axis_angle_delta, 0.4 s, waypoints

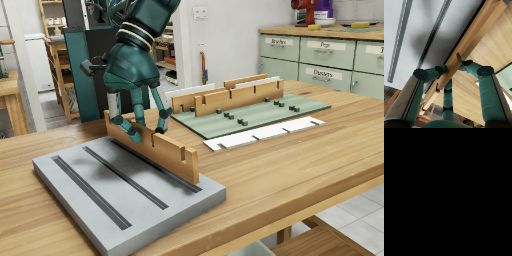R 429 33 79, -2 2 -100, -40 92 3, 24, tips 0 -10 153, 23 13 153, -22 13 153. Base. Camera 976 -11 289, -90 23 -36, 27 96 -6

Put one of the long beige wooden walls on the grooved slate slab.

position: 0.0 0.1 -0.8; rotation: -0.69 -0.72 0.00 0.5; gripper: 1.0; thumb: 0.0 0.5 -0.3; index: -0.2 -0.1 -0.1; middle: 0.3 -0.2 -0.1
base: 0.0 0.0 0.0
